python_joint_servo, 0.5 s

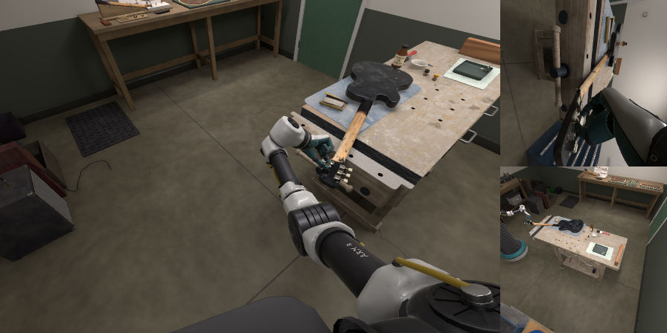R joints 39 7 50 -47 -89 23, 500 -446 74, -60 -45 -66, 68 -72 -13, 8, tips 15 31 124, 16 62 125, 6 45 64, -10 43 56, -22 41 51. Torso joints 461. Base. Head -18 48. Camera 67 -28 661, 64 -20 -74, -31 -95 0
arm.servo_j([0.679, 0.126, 0.866, -0.829, -1.561, 0.397])
arm.gripper.move(0.008)
arm.move_thumb(0.015, 0.031, 0.124)
arm.move_index(0.016, 0.062, 0.125)
arm.move_middle(0.006, 0.045, 0.064)
arm.move_ring(-0.010, 0.043, 0.056)
arm.move_little(-0.022, 0.041, 0.051)
torso.move(0.461)
base.move(0.000, 0.000, 0.000)
head.move(-0.312, 0.836)

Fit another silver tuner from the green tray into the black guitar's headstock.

arm.servo_j([0.674, 0.181, 0.946, -0.611, -1.599, 0.384])
arm.gripper.move(0.000)
arm.move_thumb(0.017, 0.038, 0.123)
arm.move_index(0.017, 0.055, 0.123)
arm.move_little(-0.021, 0.041, 0.051)
